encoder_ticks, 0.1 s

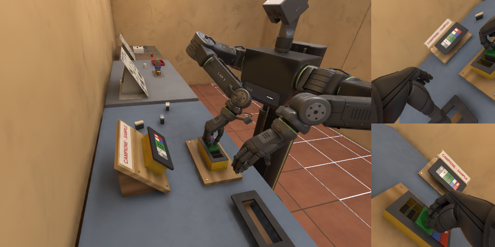R joints 108 -2 -116 105 69 -81 128, 450 67 88, 1 0 -100, 95 -30 1, 6, tips 12 30 104, 20 48 105, 5 49 105, -8 33 56, -18 33 50. L joints 115 74 -113 116 -96 53 -159, 498 281 172, 0 0 -100, -91 41 0, 81, tips 13 10 103, 18 -89 104, 3 -90 105, -11 -90 102, -24 -88 86. Torso joints 698. Base. Camera 888 514 539, -49 -71 -51, -84 54 4
3280,2028,727,3241,2838,1128,3507,6,12,30,104,20,48,105,5,49,105,-8,33,56,-18,33,50,3360,2889,761,3366,960,2651,235,81,13,10,103,18,-89,104,3,-90,105,-11,-90,102,-24,-88,86,698,0,0,2048

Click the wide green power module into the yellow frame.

3280,2030,727,3244,2841,1128,3502,0,13,36,102,19,46,104,5,46,104,-8,33,54,-18,33,49,3361,2887,761,3363,963,2652,233,81,13,10,103,18,-89,104,3,-90,105,-11,-90,102,-24,-88,86,697,0,0,2048
